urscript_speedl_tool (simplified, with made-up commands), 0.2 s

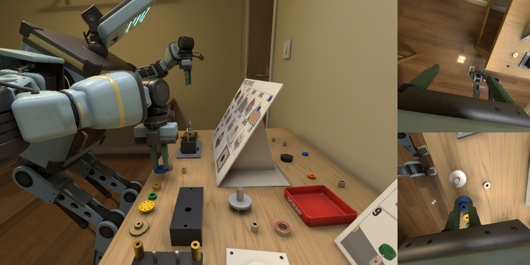R -123 250 490, 0 100 0, 100 0 -6, 18. L -63 49 1125, 0 100 0, -5 0 -100, 110. Base. Camera 297, -1 30 95, 100 5 0

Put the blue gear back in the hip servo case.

right: speedl(in_tool([0.002, 0.001, -0.107, 0.00, 0.00, 0.00]), a=5)
right: rq_move(226)
left: speedl(in_tool([0.000, 0.000, 0.000, 0.00, 0.00, 0.00]), a=5)
left: rq_move(0)
set_base([0.000, 0.000, 0.00])
